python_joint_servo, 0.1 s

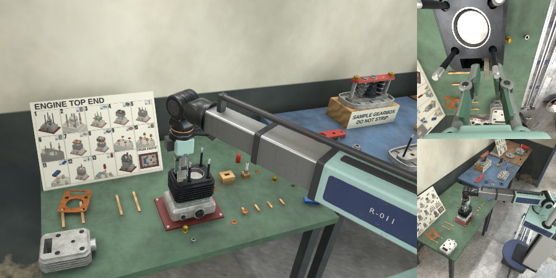R joints -27 89 130 135 0 -89 116, 699 324 182, 0 0 -100, -100 -1 0, 20. Torso joints 698. Base. Camera -109 606 850, 77 -35 -54, -36 -93 8
arm.servo_j([-0.463, 1.546, 0.130, 0.135, 0.001, -1.547, 2.024])
arm.gripper.move(0.020)
torso.move(0.698)
base.move(0.000, 0.000, 0.000)

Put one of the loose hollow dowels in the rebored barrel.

arm.servo_j([-0.465, 1.626, 0.129, 0.134, 0.001, -1.627, 2.027])
